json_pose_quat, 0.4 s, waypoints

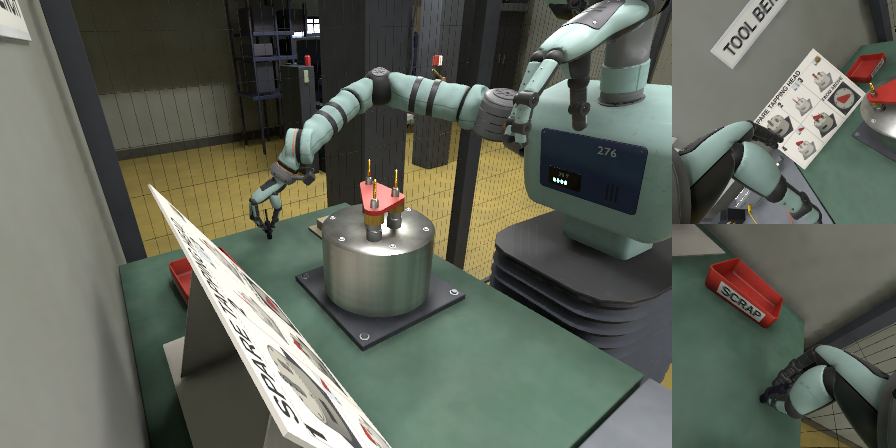R 648 -399 39, -1 0 -100, 98 -18 -1, 7, tips 12 28 104, 18 48 105, 4 47 105. L 487 145 343, 0 0 -100, -100 -1 0, 81, tips 13 11 103, 17 -90 104, 3 -90 105. Base. Camera 848 387 429, -39 -81 -44, -89 45 -3
{"right": {"position": [0.648, -0.399, 0.039], "rotation": [0.002, -0.767, -0.641, 0.002], "gripper": 0.007, "thumb": [0.012, 0.028, 0.104], "index": [0.018, 0.048, 0.105], "middle": [0.004, 0.047, 0.105]}, "left": {"position": [0.487, 0.145, 0.343], "rotation": [0.003, -0.709, 0.705, 0.000], "gripper": 0.081, "thumb": [0.013, 0.011, 0.103], "index": [0.017, -0.090, 0.104], "middle": [0.003, -0.090, 0.105]}, "base": [0.000, 0.000, 0.000]}

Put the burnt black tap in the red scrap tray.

{"right": {"position": [0.657, -0.393, 0.100], "rotation": [-0.007, -0.767, -0.641, -0.005], "gripper": 0.000, "thumb": [0.013, 0.034, 0.102], "index": [0.017, 0.043, 0.103], "middle": [0.004, 0.045, 0.104]}, "left": {"rotation": [0.004, -0.709, 0.705, 0.001]}}
